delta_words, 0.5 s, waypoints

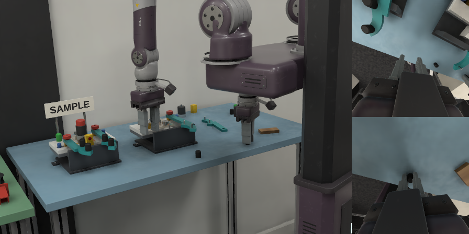R 223 508 1474, -1 100 0, 50 0 87, 16. L -99 407 1321, 0 100 1, 72 -1 69, 33. Base. Camera 527, -1 27 96, 100 5 0

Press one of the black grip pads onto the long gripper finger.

R left 10 up 21 cw 1 close 16 L right 0 B500500500
